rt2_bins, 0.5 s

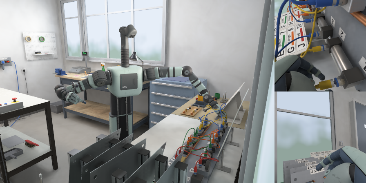R 448 -389 319, 56 72 -41, 81 -37 46, 17, tips 13 19 105, 13 60 105, 6 36 62, -8 33 56. L 530 604 83, 54 53 -66, -78 61 -14, 12, tips 11 -22 104, 12 -57 105, 5 -37 59, -8 -35 53. Base. Camera 1488 -503 632, -89 38 -25, 39 92 -1

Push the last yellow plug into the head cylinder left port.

0 128 128 128 128 128 128 202 128 128 128 128 128 128 128 128 128 128 128 128 131 129 133 113 134 125 218 128 128 128 128 128 128 128 129 130 128 128 129 128 128 128
